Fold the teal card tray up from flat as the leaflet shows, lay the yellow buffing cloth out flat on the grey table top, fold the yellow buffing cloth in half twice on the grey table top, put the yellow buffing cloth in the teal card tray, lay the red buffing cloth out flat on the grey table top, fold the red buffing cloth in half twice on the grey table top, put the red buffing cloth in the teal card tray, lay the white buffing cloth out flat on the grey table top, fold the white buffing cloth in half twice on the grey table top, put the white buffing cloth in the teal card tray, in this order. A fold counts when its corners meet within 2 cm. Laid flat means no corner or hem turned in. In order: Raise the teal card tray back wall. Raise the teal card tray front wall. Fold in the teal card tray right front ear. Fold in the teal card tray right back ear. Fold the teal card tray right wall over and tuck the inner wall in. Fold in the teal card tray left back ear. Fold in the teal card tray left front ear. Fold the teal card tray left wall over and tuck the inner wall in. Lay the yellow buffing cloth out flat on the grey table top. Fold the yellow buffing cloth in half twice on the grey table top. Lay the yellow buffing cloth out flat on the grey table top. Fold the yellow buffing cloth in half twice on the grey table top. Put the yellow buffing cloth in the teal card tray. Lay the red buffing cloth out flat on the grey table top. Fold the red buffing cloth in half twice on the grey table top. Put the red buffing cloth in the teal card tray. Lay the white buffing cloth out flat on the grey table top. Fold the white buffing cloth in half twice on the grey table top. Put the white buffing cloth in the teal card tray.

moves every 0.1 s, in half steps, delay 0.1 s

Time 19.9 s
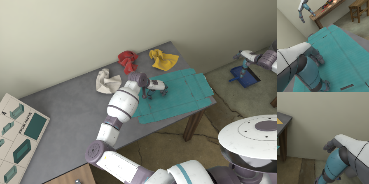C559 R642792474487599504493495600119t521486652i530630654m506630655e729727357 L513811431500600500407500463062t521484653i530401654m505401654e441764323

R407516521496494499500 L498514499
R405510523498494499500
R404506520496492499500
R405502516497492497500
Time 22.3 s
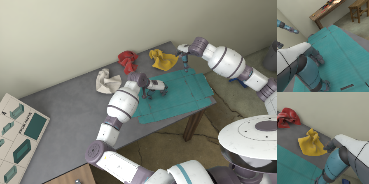C559 R553783477501600492472508596119t521486652i530630654m506630655e658754402 L513811431501600501407501463062t522483653i530401655m505401654e441764323

R488496498499498497500 Li500499500
R492498500
hold
R497502501
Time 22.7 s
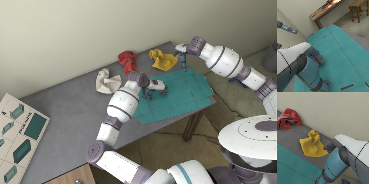C559 R550782477502600492471509595119t521486652i530630654m506630655e656753403 L513811431500600500407500463061t522483654i530401655m505401654e441764324

hold
Li500498500
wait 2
Lt500500499
R499504504
hold
Li501499500
hold
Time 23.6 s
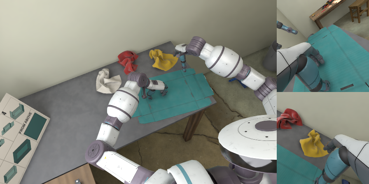C559 R550783477502600492471509595119t521486652i530630654m506630655e655753403 L513811431500600501407500463062t522483653i530401654m505401654e441764323

hold
Rm500499500 Li500499500
Ri497500500m500482500
Ri494500500m500450485
Ri493500499m502434457 Lt499500501
Rm503450443
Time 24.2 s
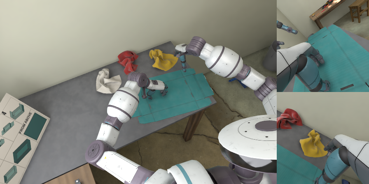C559 R550783477502600492471509595096t521486652i524629653m506576636e655753403 L513811431500600501407500463062t522483653i530401654m505401654e441764323

Rm503478458
Ri499500500
Rm500499495
hold
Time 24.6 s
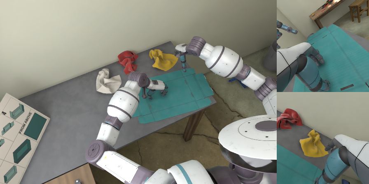C559 R550783477502600492471509595086t521486652i522629653m508555593e655753403 L513811431500600500407500463061t521483653i530401654m505401654e441764324

Li500499501
R499504502t500503501i500497501
R495508503 L498512499
R493516502498500499500t500501501i500492502
R489526503496500499500t500503501i500493501 Lt499501500
R486534504496500499500t500506501i500493501
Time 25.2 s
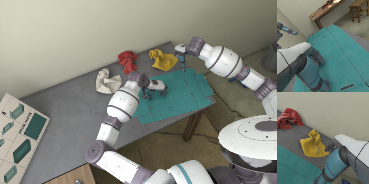C559 R549784477503600491471509595081t522488653i522625654m508555593e655754403 L513810431500600501407500463061t522483654i530401655m505401654e441764323

R484536505496500499500t500510501i500495500
R484534505t500510500i500494500
R482534505496500499500t500509500i500492500
R482536505t500509500i500491500 Li500499500
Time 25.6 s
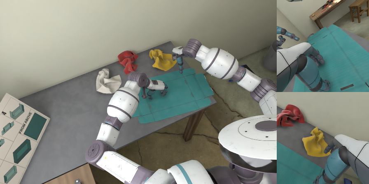C559 R546791478503599488471512595066t522499654i522616655m508555593e651756403 L513810431500600501407500463061t522483654i530401655m505401654e441764323

R482536505496500499500t500510499i500490498 Lt499501499
R484536505t500509498i500490492 Li500498499
R486534506496500499500t500508493i501490487
R486532504496500499500t501509487i502491484 Lt499501500
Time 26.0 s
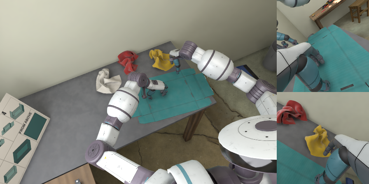C559 R543798478504599486471515595047t522511653i522602652m508555593e646758402 L513811431500600501407501463062t521483653i530401655m505401654e441764323

R486526504t502509483i502492489 L500512500
R491520501t502507487i501497494 Li499499501m500500501
R496512501500500500500t501505493i501497498 Lt499501501
Rt500504498 Lm501499501
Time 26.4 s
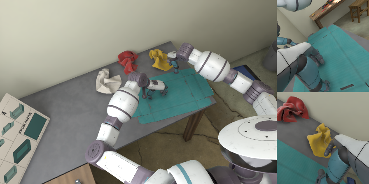C559 R540803479505599484471517594029t524523636i525591635m508555593e643760402 L513811431500600500407500463062t521483653i530400654m505401654e441764323

Li500499500
Rt500499501i500499500m500500499
Rt500498500
R500508500t500500499
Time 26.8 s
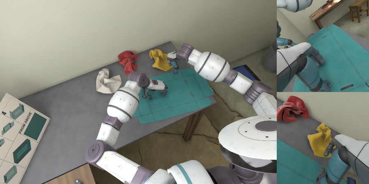C559 R540804479505599484471517594026t524526634i525589635m508555593e642760402 L513811431500600501407500463062t521483653i530401655m506401655e441764323

R501516498t500502499
R503524497 Lm500498500
R504526495
R504528495
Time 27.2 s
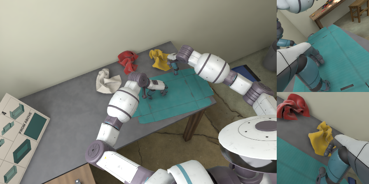C559 R541807478505599484471517594024t524527633i525589635m508555592e643761401 L513811431500600501407500463062t521483653i530401654m506401655e441764323

R504528495499500497500e505504497 Lm499499500
R504524495m500500501
R503516499
R500510500
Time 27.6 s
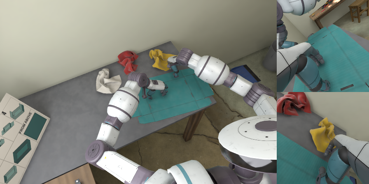C559 R542812477506598483471518594024t524527633i525589635m508555593e644763400 L513811431500600500407500463062t521483653i530401654m505400654e441764324

hold
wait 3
R499504502
R499506502
R499508502499500502500 Lm501500501
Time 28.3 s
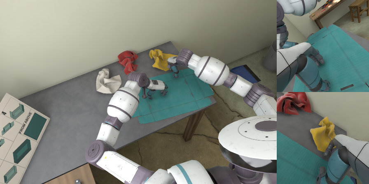C559 R542813477506598483471518594024t524527633i525589635m508555593e644763400 L513811431500600500407500463062t521483653i530401654m505400654e441764324

R499508502 Lt499502500i500500501m501501501
R499506502 Lm501501500
R499506502
R499506502 Lt499501499
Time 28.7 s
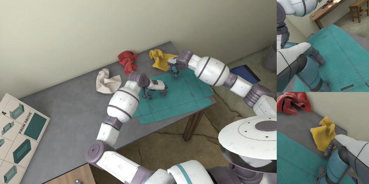C559 R542814477505598483471518594024t524527633i525589635m508555593e644764399 L513811431500600501407501463062t521484653i530401655m506401655e441764323

R499506502 Li501499500m499500500
R499506502
R499506502 Lt499500500
R499506502
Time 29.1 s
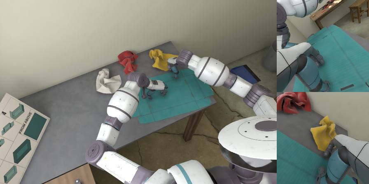C559 R542815477505598483471518594024t524527633i525589635m508555593e644764399 L513811432501600501407501463062t521484652i530401655m506401655e441764323

R499506502 Li500499500
R499508502 Lt499500501
R499510502
R500502500i500501501
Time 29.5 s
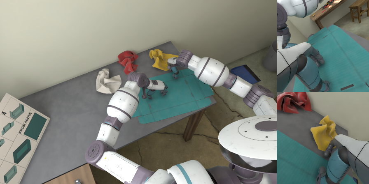C559 R542815477505598483471517594023t524527633i525588634m508555593e644765399 L513811431501600501407501463062t521484653i530401655m505401655e441764323

R500500500
Ri499502501
hold
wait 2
Li501499499
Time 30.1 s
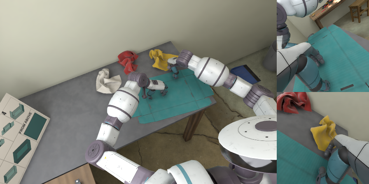C559 R542815477505598483471517594024t524527633i525589635m508555593e644765399 L513811431500600501407500463062t521483653i530401655m505401655e441764323

R501504498
hold
R501504496 Lt500500499i499500501
R501504496 Lt500500499i499501501m501499500
R501504496 Lt500499500
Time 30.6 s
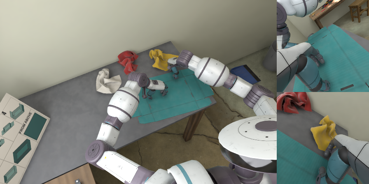C559 R542815476505598483471517594024t524527633i525590635m508555593e644765399 L513811431500600501407500463063t521484653i530400654m505401654e441764324

R501504496
R501504496i500499501
R501502496
R501504496 Li500501500m499500500
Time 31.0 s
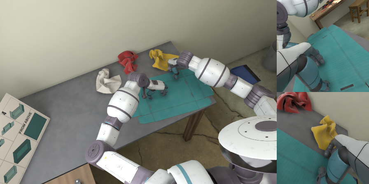C559 R542815475505598483471517594024t524527633i525590636m508555593e645765398 L513811431500600501407500463062t521483653i530400655m506400654e441764323

R501504496 Li500502500
R501504496 Lt501500501
R501504496
R501504496i500499499
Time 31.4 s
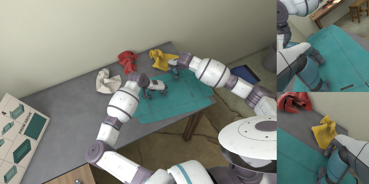C559 R542815474505599483471517594024t524527633i525590636m508555593e646765398 L513811431500600501407500463062t521483653i530400655m505400654e441764323

R502504494i500498499 Li499502500
R502504494
hold
Ri500496499 Lt500500499
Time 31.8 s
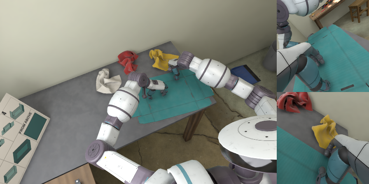C559 R543815474505598483471517594025t524527633i524591636m508555593e646766398 L513811431500600500407500463062t522484654i530402655m505400654e441764324

R499504497500500500500
Ri501496499
Ri501495499 Lt500499500
Li500500499
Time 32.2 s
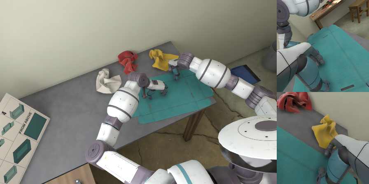C559 R543815474505599484471517594025t524527633i525591635m508555593e647766398 L513811431500600501407501463062t522484653i529402655m505400654e441764323

hold
Ri500495498 Lt500498500i500499500
hold
hold
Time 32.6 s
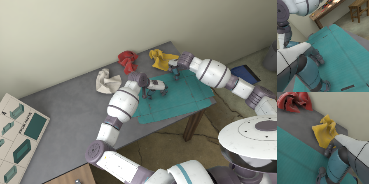C559 R543815473505599484471517594024t524527633i525589635m508555593e647766398 L513811431500600501407500463062t522484653i530402654m506400654e441764324

Lm500500501
R500500500 Lt499498501
R498498499i500496499
R499496497 Li500499500
R497494497
R498492499
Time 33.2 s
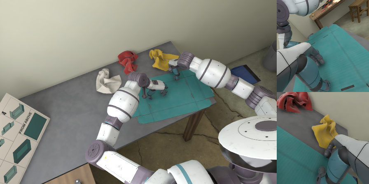C559 R543815473505599483471517594024t524527633i525589635m508555593e647766398 L513811431500600500407500463062t522483654i530401654m506401655e441764324

R498492499
R498494499i500500501 Lt498498499
R500496500i499503501
R500496500 Lm501500500
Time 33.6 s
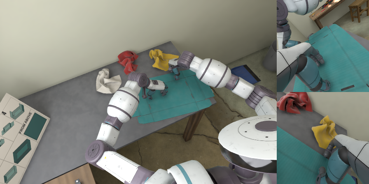C559 R543813473505599484471517594023t524527633i525586635m508555593e647765398 L513811431500600501407500463062t522484653i530401654m506401655e441764323

R500496500i500502500
R497496501
R499494502
R500496500 Li500501501
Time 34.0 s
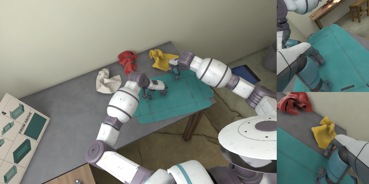C559 R543812473505599484471517594024t524527633i525589635m508555593e647765398 L513811431500600501407500463062t522483653i530400654m506401654e441764323

Lm500501500
hold
R499502502 Lm499500500
hold
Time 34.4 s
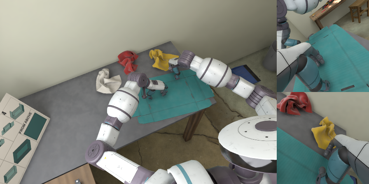C559 R543811473505599484471517594024t524527633i525589635m508555593e647765398 L513811431501600501407501463061t521483653i530401655m506401654e441764323

R503498505
R513488510
R531478514
R548474515496498499500 Li501500499
R563480513492496498500
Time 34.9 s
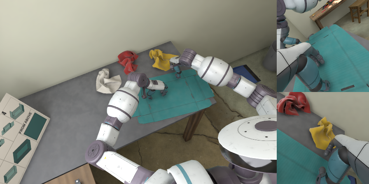C559 R547808474505598483471517594024t524527633i525589635m508555593e651763399 L513811431501600501407501463061t521483653i530401655m506401654e441764323

R569488507489494496500 Lt499499501
R575498502487492494500e551480497
R578502497487492494500
R581506496485492495500 Li499500500
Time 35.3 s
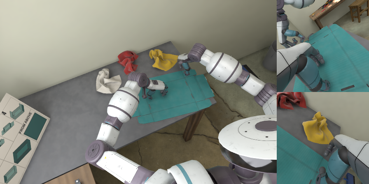C559 R560805475508597478468524592024t524527633i525589635m508555593e659760398 L513811431500600500407500463061t521483654i531401654m506401654e441764324

R579506495485492495500
R577506495485492493500
R575508494485492493500 Lm501499500
R571508495485492495500 Lt499500499
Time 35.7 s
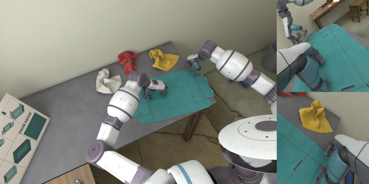C559 R579806473514594468463535586024t524527633i525589635m508555593e671757396 L513811431499600500407499463061t521482654i530401654m506401654e441764324

R558506497489494496500
R538504499492496498500e519486500 Li500500501
R516502501
R504500501
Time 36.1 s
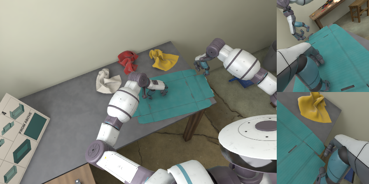C559 R590807472518591462461541582024t524527633i525589635m508555593e675755394 L513811431500600501407500463061t521483653i530401654m506401654e441764323

R498502499499500497500 Lm499500500
R499502502
Lt500500501i500499500
L503512499
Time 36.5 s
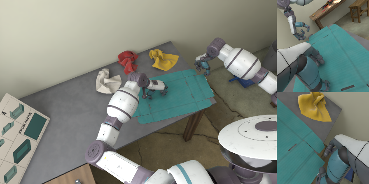C559 R590807472519590462461543582024t524527633i525589635m508555593e675755395 L513811431501600501407501463062t521483653i530401655m506400654e441764323

L508512496
L516510495500498500500i501498500
L526510491
L535510488500496500500
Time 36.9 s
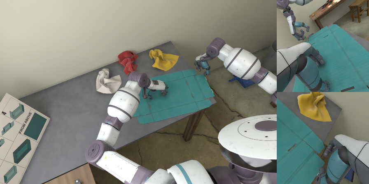C559 R590807472519590462461543582024t524527633i525589635m508555593e675755395 L514811431500600501407500462063t519485654i530402655m505400654e441764323

L538510487t503497499
L538510487498496499500
L535510488498496499500i500497500
L537510489500496500500t502499500i500496501
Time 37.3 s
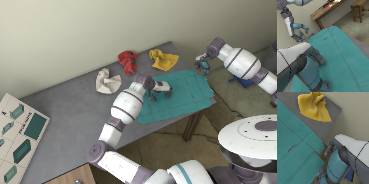C559 R590807472519590462461543582024t524527633i525589635m508555593e675755395 L521811429500600500408500460061t521483653i530403654m505400654e443766323

L535510488500496500500t501499500i500495501
L536510486500496500500
L536510486
L538510487499496502500i501495500
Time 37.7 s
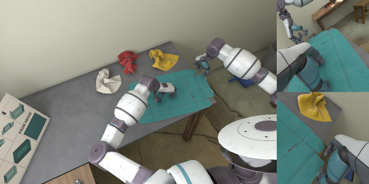C559 R590807472519590462461543582024t524527633i525589635m508555593e675755395 L529811426501600501410501457061t522483653i529402655m505400654e445768323

L537510489t500500501
L537510489500496500500
L537510489500496500500
L538510487t502498500i500497500
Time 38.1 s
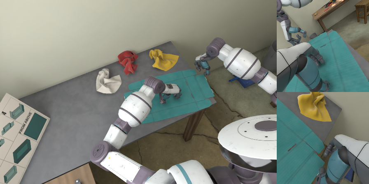C559 R590807472519590462461543582024t524527633i525589635m508555593e675755395 L535811424500600501411500455066t520486653i530399655m505400654e446770324

L536510486500496500500t503494500i500502500m500501500
L536510486t502491500i500505500m500502500
L537510489500496500500t502489499i500507500m500503500
L537510489500496500500
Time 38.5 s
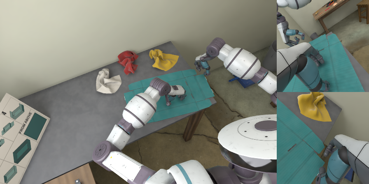C559 R590807472519590462461543582024t524527633i525589635m508555593e675755395 L542811422500600501412500452062t520484653i530401654m506401654e448771325

L538508487500496500500t502495500i500501500m500501500
L536508486500496500500t501501500i500497500m500499500
L535510488t501503500i501495500
L537510489500496500500t501503500
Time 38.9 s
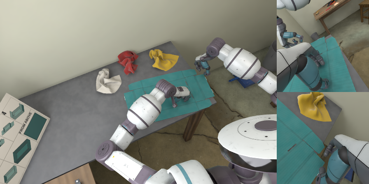C559 R590807472519590462461543582024t524527633i525589635m508555593e675755395 L550811419499600501414500449053t520478653i529407654m506403654e452774326

L538508487i501495501m500499500
L533508487498496499500t502501501
L526510491
L519510493500498500500t502500500
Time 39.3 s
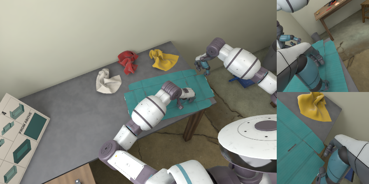C559 R590807472519590462461543582024t524527633i525589635m508555593e675755395 L557811417500600500415500447059t520482653i530404654m506402654e455776327

hold
hold
Lt501500500
Lm500499500
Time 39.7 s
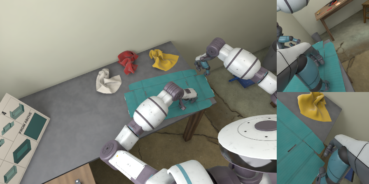C559 R590807472519590462461543582024t524527633i525589635m508555593e675755395 L558811416500600501415500447060t520483653i530404654m506402654e456777327

E496500
E479500
E459500
E451500
E462500
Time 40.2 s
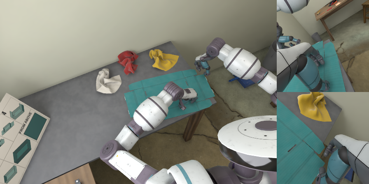C559 R590807472519590462461543582024t524527633i525589635m508555593e675755395 L558811416500600501415500447060t520483653i530404654m505401654e456777327

hold
hold
hold
hold
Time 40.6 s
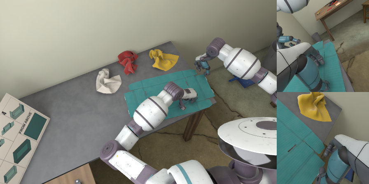C559 R590807472519590462461543582024t524527633i525589635m508555593e675755395 L558811416500600501415500447060t520483653i530404654m505401654e456777327

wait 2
L494502501
L483494504i500497500
L469488513500504500500t501501500m500499500
L456486520500508500500i500498500
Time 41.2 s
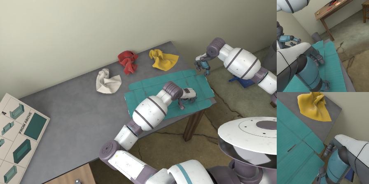C559 R590807472519590462461543582024t524527633i525589635m508555593e675755395 L556810417500600500415500447061t521483653i530401655m505401654e455776327

L449490525500510500500t500505500i500495500m500496500
L447496525500512500500t500502500i500498500m500499500
L447498529498514500500t500504500i500496500m500496500
L449498531498514500500t500501500i500499500m500499500
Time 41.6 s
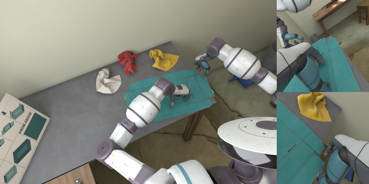C559 R590807472519590462461543582024t524527633i525589635m508555593e675755395 L544808423500600500410500455068t521486653i530398655m505398654e450771327

L449498531500514500500t500504500i500496500m500496500
L449502529500514500500t500501500i500499500m500499500
L449500529500512500500t500504500i500496500m500496500
L451500529500512502500t500501500i500499500m500499500
